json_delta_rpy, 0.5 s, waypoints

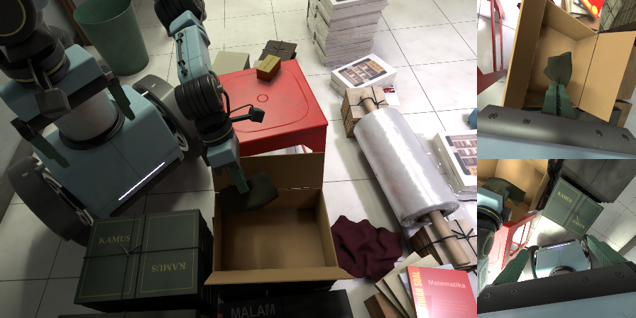R 380 -41 652, 0 0 -100, 0 -100 0, 110. L 520 116 438, 47 -8 -88, 67 -62 41, 4. Camera 767 -70 979, -46 35 -82, 72 69 -11

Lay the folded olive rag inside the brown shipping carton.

{"right": {"position": {"x": 0.1, "y": 0.1, "z": 0.0}}, "left": {"position": {"x": 26.3, "y": -31.9, "z": -88.3}, "rotation": {"roll": -0.1, "pitch": -0.3, "yaw": -0.1}, "grip": 0.00}}
